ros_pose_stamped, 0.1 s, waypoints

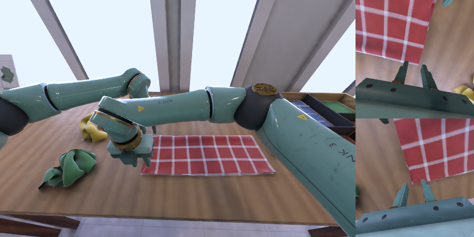R 427 121 56, 3 -5 -100, 0 -100 5, 34. L 569 119 56, -3 -5 -100, 0 100 -5, 34. Base. Head 0 42. Camera 229 0 431, 74 0 -67, 0 -100 0
right_pose: {position: {x: 0.4267, y: 0.1210, z: 0.0556}, orientation: {x: 1.000, y: -0.001, z: 0.014, w: 0.024}}
right_gripper: {position: 0.0340}
left_pose: {position: {x: 0.5686, y: 0.1193, z: 0.0560}, orientation: {x: 0.000, y: -1.000, z: 0.025, w: 0.013}}
left_gripper: {position: 0.0335}
base: {forward: 0.0000, left: 0.0000, turn_left: 0.000}
head: {pan: 0.000, tilt: 0.732}

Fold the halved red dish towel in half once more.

right_pose: {position: {x: 0.4247, y: 0.1188, z: 0.0357}, orientation: {x: 1.000, y: 0.001, z: 0.010, w: 0.027}}
left_pose: {position: {x: 0.5680, y: 0.1170, z: 0.0342}, orientation: {x: -0.002, y: -1.000, z: 0.024, w: 0.012}}
base: {forward: -0.0004, left: -0.0006, turn_left: 0.000}
head: {pan: 0.002, tilt: 0.733}
